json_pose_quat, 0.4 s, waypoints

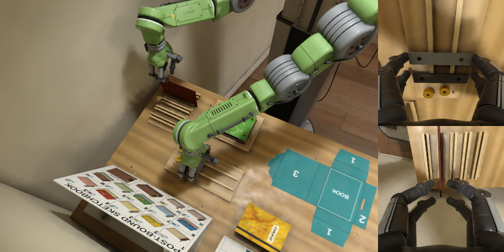R 398 -311 157, 0 0 -100, 98 21 0, 20, tips 19 -18 147, 18 18 146, -18 18 146, -18 -18 146. L 561 -33 16, 0 0 -100, 98 22 0, 105, tips 18 59 147, 18 -62 147, -18 -67 147, -18 68 146. Base. Camera 779 252 1014, -28 -36 -89, -66 75 -9
{"right": {"position": [0.398, -0.311, 0.157], "rotation": [0.001, -0.627, -0.779, 0.000], "gripper": 0.020, "thumb": [0.019, -0.018, 0.147], "index": [0.018, 0.018, 0.146], "middle": [-0.018, 0.018, 0.146], "ring": [-0.018, -0.018, 0.146]}, "left": {"position": [0.561, -0.033, 0.016], "rotation": [0.001, -0.626, -0.779, 0.000], "gripper": 0.105, "thumb": [0.018, 0.059, 0.147], "index": [0.018, -0.062, 0.147], "middle": [-0.018, -0.067, 0.147], "ring": [-0.018, 0.068, 0.146]}, "base": [0.000, 0.000, 0.000]}

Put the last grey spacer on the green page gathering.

{"right": {"middle": [-0.018, 0.018, 0.147]}, "left": {"position": [0.533, -0.028, 0.067], "gripper": 0.090, "thumb": [0.018, 0.053, 0.148], "index": [0.018, -0.056, 0.148]}}
